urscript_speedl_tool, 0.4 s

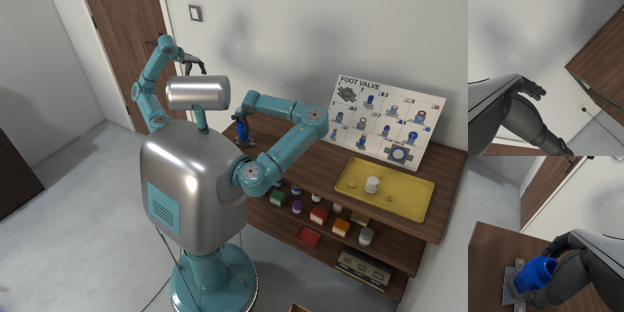R -47 906 1194, 0 100 0, -33 0 94, 65, tips 15 7 124, 24 87 125, 6 87 125. L -256 738 1388, 0 100 0, -66 0 -75, 96, tips 15 12 123, 21 -106 124, 4 -106 125. Base. Camera 999, -7 67 74, 100 10 0

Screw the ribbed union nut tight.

speedl(in_tool([0.000, -0.001, 0.000, 0.00, -0.01, -0.11]), a=5) # right
rq_move(83) # right
set_thumb([0.000, 0.000, 0.000]) # right
set_index([0.000, 0.000, 0.000]) # right
set_middle([0.000, 0.000, 0.000]) # right
speedl(in_tool([0.000, 0.000, 0.000, 0.00, 0.00, 0.00]), a=5) # left
rq_move(0) # left
set_thumb([0.000, 0.000, 0.000]) # left
set_index([0.000, 0.000, 0.000]) # left
set_middle([0.000, 0.000, 0.000]) # left
set_base([0.000, 0.000, 0.000])
